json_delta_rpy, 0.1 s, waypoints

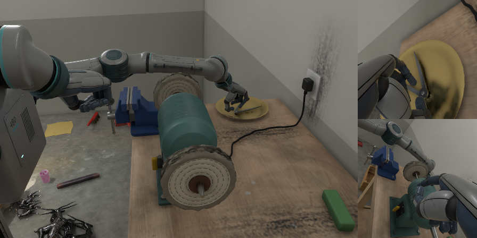R 340 -164 1165, 13 16 -98, 50 84 21, 0, tips 33 78 95, 29 110 115, 5 29 74, -8 26 68, -19 29 65. L 783 309 894, -2 6 -100, -92 -40 0, 9, tips 18 -28 104, 18 -68 106, 7 -36 86, -8 -31 75, -18 -32 68. Camera 451 -680 1444, 9 86 -50, 99 -12 -3

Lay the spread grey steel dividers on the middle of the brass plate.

{"right": {"position": {"x": -0.2, "y": 0.6, "z": 0.2}, "thumb": {"thumb_x": 0.0, "thumb_y": 0.1, "thumb_z": -0.2}, "index": {"index_x": 0.1, "index_y": 0.0, "index_z": 0.0}, "middle": {"middle_x": -0.1, "middle_y": -0.4, "middle_z": 0.9}, "ring": {"ring_x": -0.5, "ring_y": -0.1, "ring_z": 1.0}, "little": {"little_x": 0.9, "little_y": 0.2, "little_z": 0.3}}, "left": {"position": {"x": -16.6, "y": 0.4, "z": 46.7}, "rotation": {"roll": 0.0, "pitch": 0.1, "yaw": 0.3}, "thumb": {"thumb_x": -1.0, "thumb_y": 0.0, "thumb_z": 0.0}, "index": {"index_x": 0.0, "index_y": -0.3, "index_z": -0.4}, "middle": {"middle_x": 0.0, "middle_y": -0.6, "middle_z": 0.5}, "ring": {"ring_x": -0.1, "ring_y": -0.3, "ring_z": 2.0}, "little": {"little_x": 0.9, "little_y": -0.2, "little_z": 2.4}}}
